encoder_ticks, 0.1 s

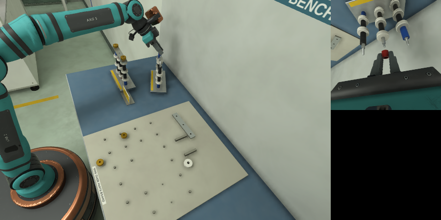R joints -4 8 83 -28 61 49, 854 -43 215, 49 -38 -78, 61 79 0, 17. Base. Camera 304 -654 701, 48 45 -75, 76 -64 10
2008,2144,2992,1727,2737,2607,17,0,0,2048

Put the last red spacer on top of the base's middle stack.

2008,2145,2997,1725,2732,2610,0,0,0,2048
